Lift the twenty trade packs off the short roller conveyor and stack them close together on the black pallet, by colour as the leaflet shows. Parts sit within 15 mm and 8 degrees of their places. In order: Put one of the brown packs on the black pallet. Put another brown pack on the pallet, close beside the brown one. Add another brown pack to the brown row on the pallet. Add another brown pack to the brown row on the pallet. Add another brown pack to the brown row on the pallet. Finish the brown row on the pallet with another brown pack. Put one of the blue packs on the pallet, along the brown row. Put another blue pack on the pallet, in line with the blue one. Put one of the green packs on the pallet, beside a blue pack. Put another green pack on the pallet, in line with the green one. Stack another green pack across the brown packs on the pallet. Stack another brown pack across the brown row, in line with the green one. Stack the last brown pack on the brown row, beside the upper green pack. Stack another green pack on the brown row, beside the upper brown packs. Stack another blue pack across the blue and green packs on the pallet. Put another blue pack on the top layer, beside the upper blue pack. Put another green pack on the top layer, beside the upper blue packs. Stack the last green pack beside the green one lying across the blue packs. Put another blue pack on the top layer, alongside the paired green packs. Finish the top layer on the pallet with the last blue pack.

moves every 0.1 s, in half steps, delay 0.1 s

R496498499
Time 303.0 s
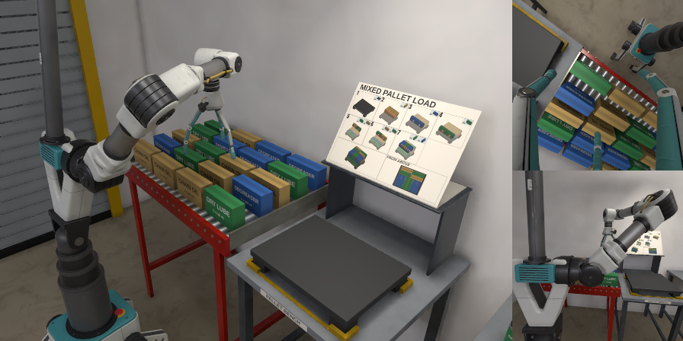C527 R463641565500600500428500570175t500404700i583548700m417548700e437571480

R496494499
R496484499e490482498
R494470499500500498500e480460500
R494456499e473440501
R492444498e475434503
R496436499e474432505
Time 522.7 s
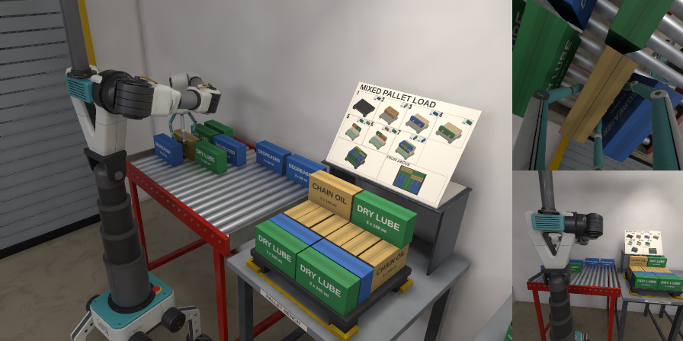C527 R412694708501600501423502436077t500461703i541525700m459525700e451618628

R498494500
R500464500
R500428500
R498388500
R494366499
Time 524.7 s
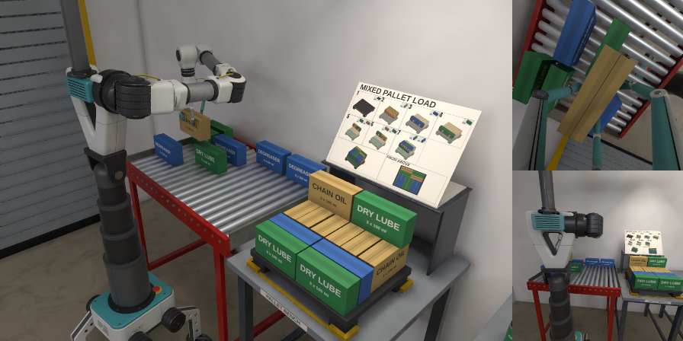C527 R431659682501600502423502436077t500459703i541522700m459522700e482602606

R575494387
R575494387e572478382
R575494387e564472379
R575492387
R575494387
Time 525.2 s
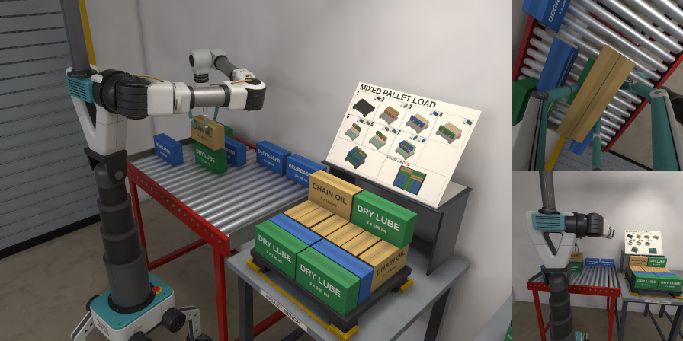C527 R448659657501600502424502435077t500459703i541522700m459522700e497599580

R575494387
R575494387
R575492387
R575492387498500498500
R575492387
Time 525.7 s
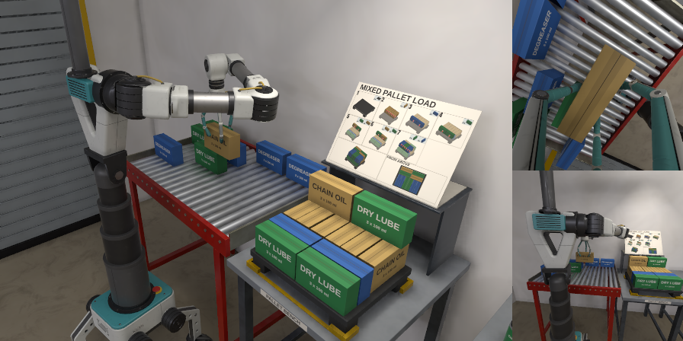C527 R466659632501600502424502435077t500459703i541522700m459522700e504599549

R575494387
R577494387
R577494387
R576492389
R574492389
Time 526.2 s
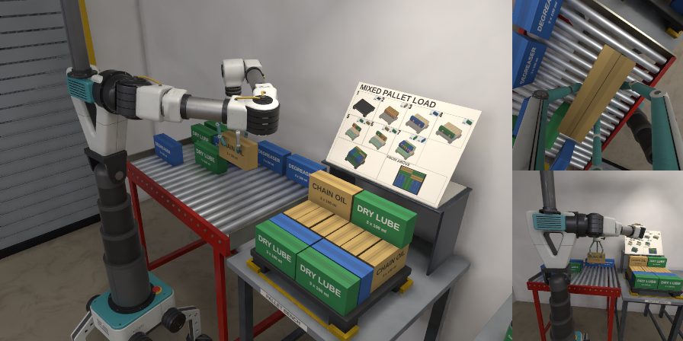C527 R484658607502600501424502435077t500459703i541522700m459522700e500596517

R576492389
R577494387
R577494387
R577492387
R578492390
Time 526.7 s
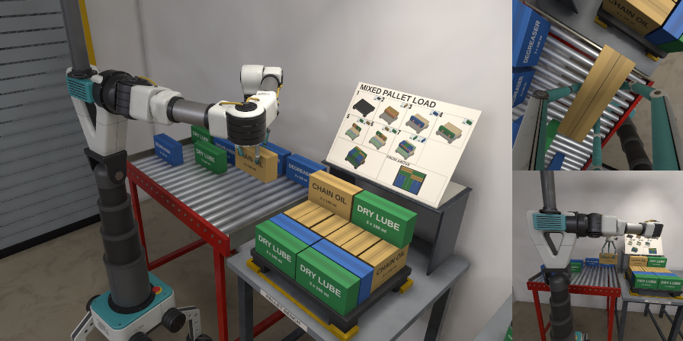C527 R501658582502600501424502435077t500459703i541522700m459522700e487591491

R578492390
R578494390
R578494390
R577494387e453488451
R578494390
